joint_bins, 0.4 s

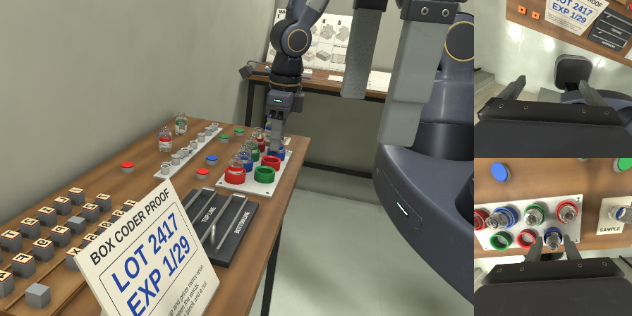R joints -3 30 -16 127 -32 22 32, 344 -258 45, 0 0 -100, -24 -97 0, 42. L joints -19 -5 -19 113 -23 74 7, 329 292 282, 0 0 -100, 0 -100 0, 110. Torso joints 529. Camera 425 597 353, 0 -92 -38, -100 -4 9

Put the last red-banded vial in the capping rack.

127 111 134 127 134 147 122 97 128 128 128 128 128 128 128 255 128
